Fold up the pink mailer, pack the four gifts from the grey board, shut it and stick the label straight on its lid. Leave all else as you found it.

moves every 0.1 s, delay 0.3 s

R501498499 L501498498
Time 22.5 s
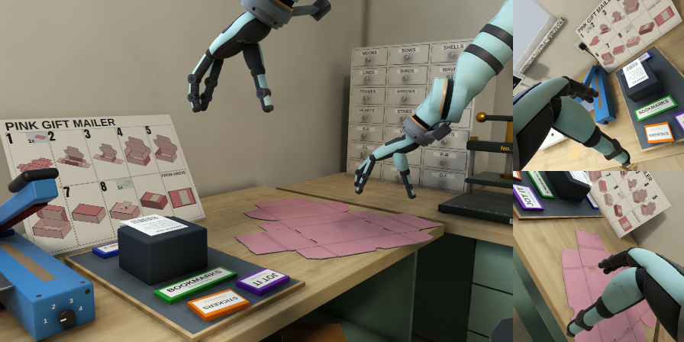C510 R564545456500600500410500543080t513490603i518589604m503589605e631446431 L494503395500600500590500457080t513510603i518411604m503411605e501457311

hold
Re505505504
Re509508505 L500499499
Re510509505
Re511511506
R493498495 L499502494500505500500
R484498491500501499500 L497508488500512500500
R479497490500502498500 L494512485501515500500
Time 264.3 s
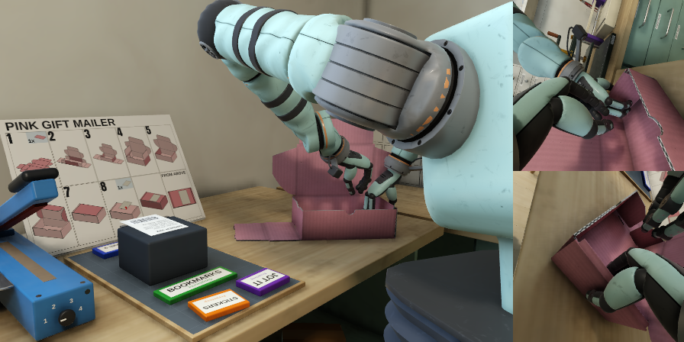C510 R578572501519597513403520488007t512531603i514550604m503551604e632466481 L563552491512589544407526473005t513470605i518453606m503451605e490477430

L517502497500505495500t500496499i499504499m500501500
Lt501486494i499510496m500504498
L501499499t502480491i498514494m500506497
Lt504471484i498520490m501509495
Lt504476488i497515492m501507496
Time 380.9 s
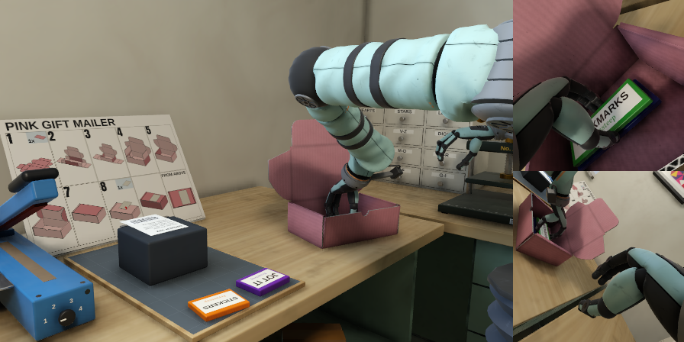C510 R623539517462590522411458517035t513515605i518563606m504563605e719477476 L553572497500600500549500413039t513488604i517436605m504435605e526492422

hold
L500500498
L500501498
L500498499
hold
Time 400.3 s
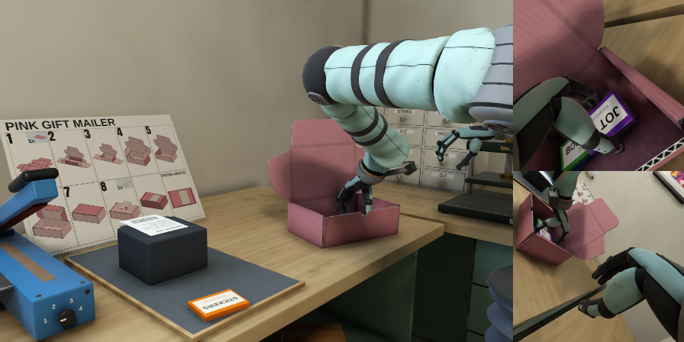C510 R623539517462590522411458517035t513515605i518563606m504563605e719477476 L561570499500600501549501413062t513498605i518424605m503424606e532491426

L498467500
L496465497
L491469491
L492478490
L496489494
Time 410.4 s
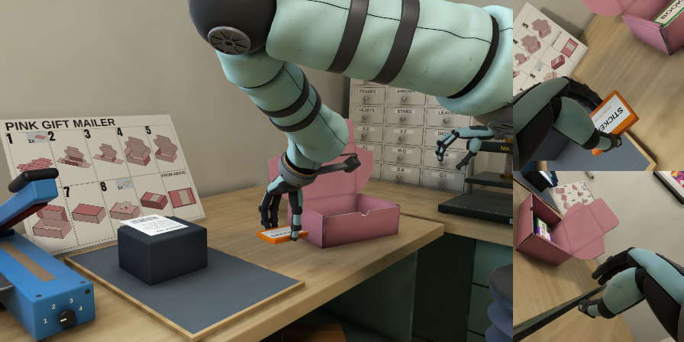C510 R623539517462590522411458517035t513515605i518563606m504563605e719477476 L516557438500600500555500417049t513492605i517431605m503430605e498478361

L520488529
L518491532501502500500
L516496535
L515498536501501500500
L515498536500502500500e515501537
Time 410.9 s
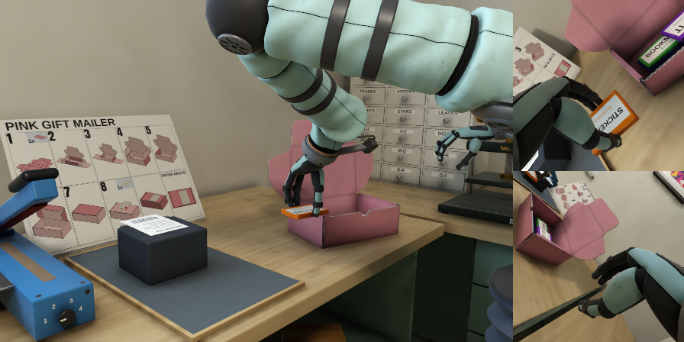C510 R623539517462590522411458517035t513515605i518563606m504563605e719477476 L528551455500600500553500415048t513492605i517431605m503431605e501476381

L514499536
L512500536501502500500
L512500536
L513501535501501500500
L515506525501501500500
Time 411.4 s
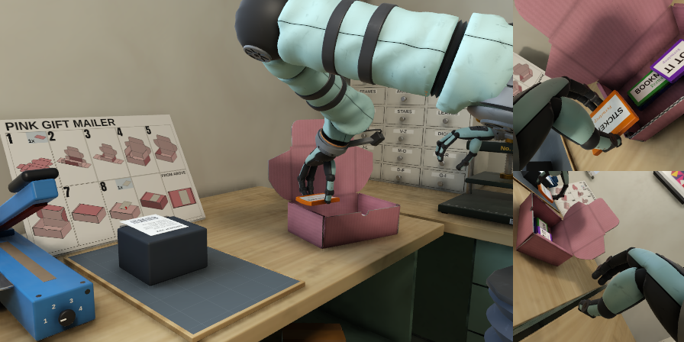C510 R623539517462590522411458517035t513515605i518563606m504563605e719477476 L536551476500600499550499414048t513492605i517431605m503431605e509478400

L515511514
L509507505
L503501500
hold
hold
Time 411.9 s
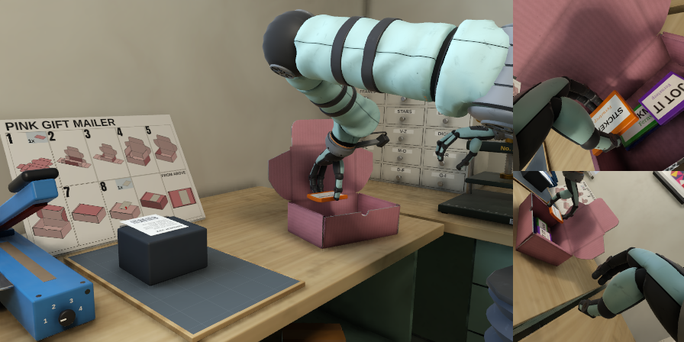C510 R623539517462590522411458517035t513515605i518563606m504563605e719477476 L544555491500600499549500413048t513492605i517431605m503431605e517482412

hold
hold
L498499498
hold
hold
hold
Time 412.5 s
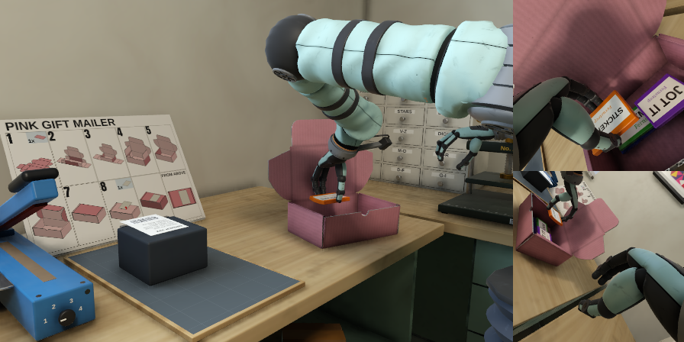C510 R623539517462590522411458517035t513515605i518563606m504563605e720477476 L544555491500600500549500413048t513492605i517431605m503431605e516482412

L500507498
L499516497
L499519497
L499519498
L498519498e503512504
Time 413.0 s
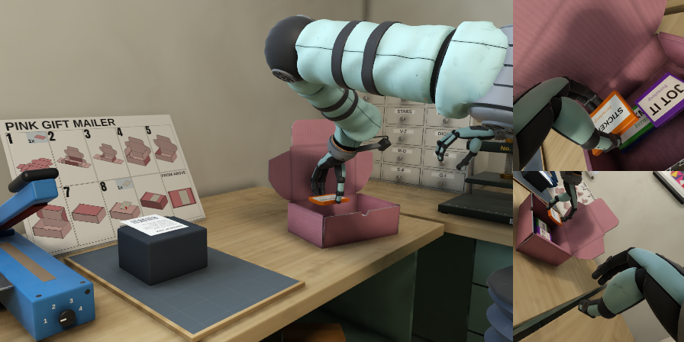C510 R623539517462590522411458517035t513515605i518563606m504563605e720477476 L543558490500600500549500413048t513492605i517431605m503431605e516485412

L498517498
L499509497
hold
L500499499
hold
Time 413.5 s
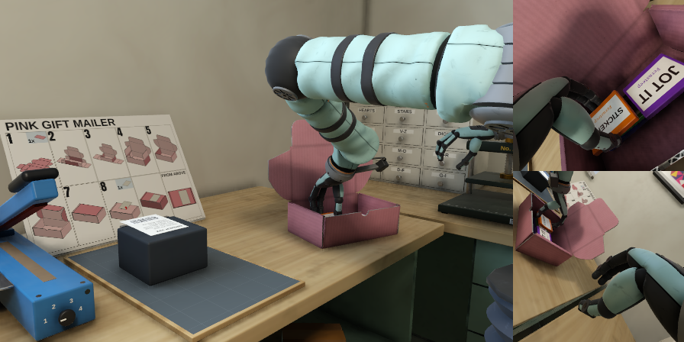C510 R623539517462590522411458517035t513515605i518563606m504563605e719477476 L543569490500600500549500413048t513492605i517431605m503431605e517490413

hold
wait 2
L500499499
L500500499
L500501499
hold
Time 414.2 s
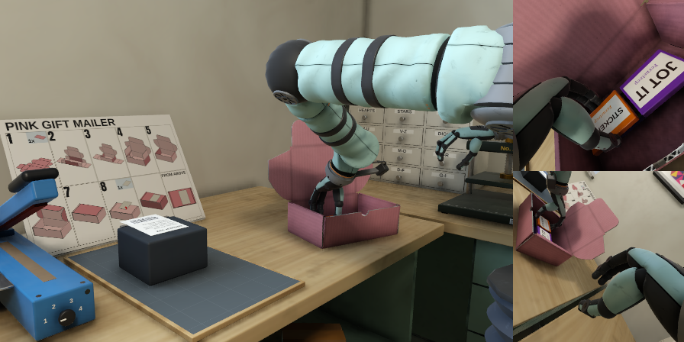C510 R623539517462590522411458517035t513515605i518563606m504563605e720477476 L543569490500600500549500413048t513492605i517431605m503431605e517491414

L500500498
L500500498
L500501498
hold
L500498499
